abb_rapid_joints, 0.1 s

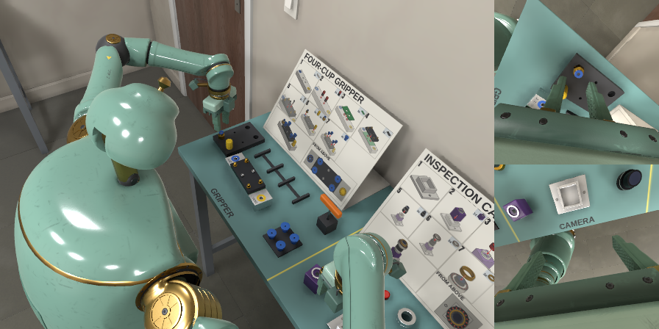R joints 132 78 -105 130 145 -120 93, 375 -333 996, -1 0 -100, 0 -100 0, 110. L joints 122 67 -122 103 -112 90 -58, 485 392 885, 0 0 -100, 90 43 0, 34. Torso joints 246. Base. Camera 30 -563 1828, 34 59 -73, 87 -50 0
T_ROB_R: MoveAbsJ [131.5,77.7,-105.3,129.6,145.0,-119.7,92.7], vmax, fine, tool0;
T_ROB_R: g_MoveTo 110.0;
T_ROB_L: MoveAbsJ [122.4,67.3,-121.8,102.9,-111.6,90.1,-58.5], vmax, fine, tool0;
T_ROB_L: g_MoveTo 33.8;
Set_torso [246.4];
Set_base [0.0,0.0,0.0];

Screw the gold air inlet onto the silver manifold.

T_ROB_L: MoveAbsJ [121.0,67.7,-121.7,102.6,-112.5,88.9,-53.7], vmax, fine, tool0;
